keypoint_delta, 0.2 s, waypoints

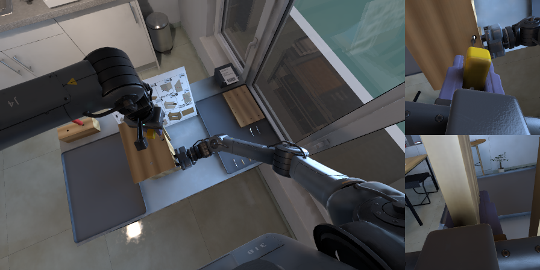R -174 773 121, -92 1 -38, -38 0 92, 20. L -158 533 203, 0 100 0, 100 0 -7, 26. Base. Camera 964, 0 94 33, 100 0 0

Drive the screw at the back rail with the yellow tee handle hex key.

R500500499492499518507499482 L500505500475500501526500497 B501500500
